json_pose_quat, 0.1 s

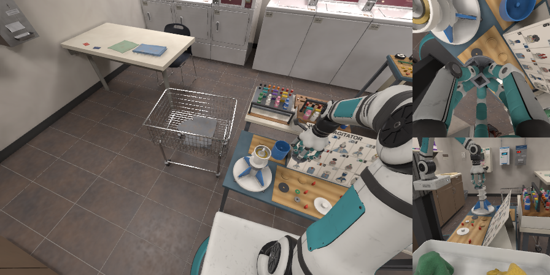R 524 -97 1015, 0 0 -100, -14 -99 0, 22, tips 0 -20 147, 18 -5 146, 10 15 146, -11 16 146, -18 -6 147. Base. Camera 14 207 1645, 59 17 -79, 28 -96 0
{"arm": {"position": [0.524, -0.097, 1.015], "rotation": [0.002, 0.997, -0.072, 0.001], "gripper": 0.022, "thumb": [0.000, -0.020, 0.147], "index": [0.018, -0.005, 0.146], "middle": [0.010, 0.015, 0.146], "ring": [-0.011, 0.016, 0.146], "little": [-0.018, -0.006, 0.147]}, "base": [0.000, 0.000, 0.000]}

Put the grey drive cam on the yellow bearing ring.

{"arm": {"position": [0.524, -0.047, 1.036], "rotation": [-0.001, 0.997, -0.072, -0.001], "gripper": 0.007, "thumb": [0.000, -0.008, 0.140], "index": [0.004, -0.001, 0.138], "middle": [0.007, 0.001, 0.139], "ring": [-0.007, 0.002, 0.139], "little": [-0.003, -0.001, 0.138]}}
